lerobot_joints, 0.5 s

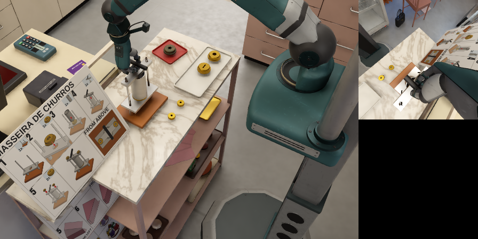R joints -10 51 83 50 -80, 590 64 231, -5 -61 -79, -5 79 -61, 4, tips 16 38 124, 21 58 125, 4 56 124. Torso joints 938. Base. Camera -27 812 1135, 32 -53 -78, -86 -51 0
{"j1.pos": -10.1, "j2.pos": 51.4, "j3.pos": 82.7, "j4.pos": 49.9, "j5.pos": -80.5, "grip.pos": 4, "thumb_x.pos": 15.9, "thumb_y.pos": 37.7, "thumb_z.pos": 123.8, "index_x.pos": 21.2, "index_y.pos": 57.6, "index_z.pos": 124.9, "middle_x.pos": 3.8, "middle_y.pos": 56.1, "middle_z.pos": 124.4, "t1.pos": 937.7, "forward.pos": 0.0, "left.pos": 0.0, "turn_left.pos": 0.0}

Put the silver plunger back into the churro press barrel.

{"j1.pos": -10.2, "j2.pos": 51.3, "j3.pos": 82.8, "j4.pos": 49.9, "j5.pos": -80.4, "grip.pos": 30, "thumb_x.pos": 15.8, "thumb_y.pos": 23.2, "thumb_z.pos": 123.8, "index_x.pos": 21.2, "index_y.pos": 72.6, "index_z.pos": 124.9, "middle_x.pos": 3.5, "middle_y.pos": 72.2, "middle_z.pos": 124.5, "t1.pos": 937.5, "forward.pos": 0.1, "left.pos": 0.0, "turn_left.pos": 0.0}
